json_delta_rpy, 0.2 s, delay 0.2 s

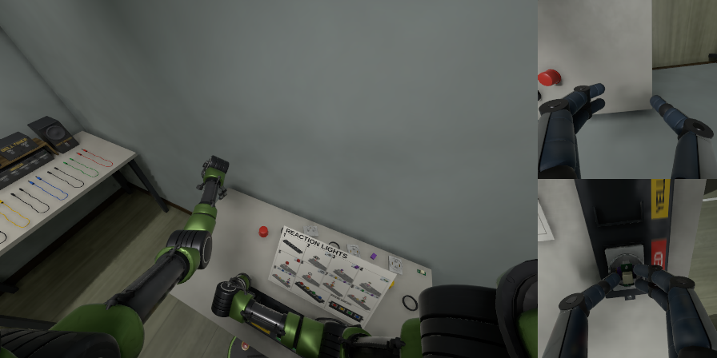R 296 90 61, -5 2 -100, -86 50 5, 18, tips 0 -18 145, 12 17 146, -12 17 146. L 727 221 207, 0 0 -100, 66 75 0, 62, tips 0 40 145, 12 -39 146, -12 -39 146. Base. Camera 112 -4 995, 66 -4 -75, -6 -100 0

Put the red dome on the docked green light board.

{"right": {"position": {"x": 10.5, "y": -26.4, "z": 35.3}, "rotation": {"roll": 0.0, "pitch": -0.7, "yaw": -1.7}, "grip": 0.19, "thumb": {"thumb_x": 0.0, "thumb_y": -3.4, "thumb_z": 0.0}, "index": {"index_x": 0.0, "index_y": 2.5, "index_z": 0.0}, "middle": {"middle_x": 0.0, "middle_y": 2.6, "middle_z": 0.0}}, "left": {"position": {"x": -0.1, "y": 0.3, "z": 0.0}}}
